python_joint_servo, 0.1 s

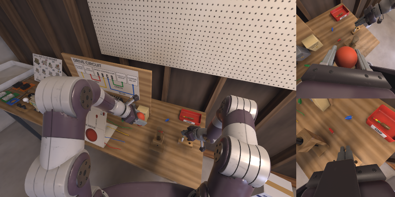R joints 23 34 41 98 -65 -35 11, 473 -241 125, 52 34 -78, 55 -84 0, 6. L joints -3 18 17 113 72 39 51, 453 33 307, 22 -61 -76, -94 -33 0, 55. Torso joints 803. Base. Camera 25 -1 882, 72 0 -70, 0 -100 0
right.servo_j([0.410, 0.600, 0.708, 1.705, -1.140, -0.615, 0.190])
right.gripper.move(0.006)
left.servo_j([-0.054, 0.315, 0.290, 1.971, 1.257, 0.681, 0.896])
left.gripper.move(0.055)
torso.move(0.803)
base.move(0.000, 0.000, 0.000)

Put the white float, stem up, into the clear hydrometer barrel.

right.servo_j([0.408, 0.528, 0.647, 1.787, -1.229, -0.597, 0.278])
right.gripper.move(0.005)
left.servo_j([-0.053, 0.314, 0.290, 1.972, 1.257, 0.681, 0.895])
left.gripper.move(0.046)
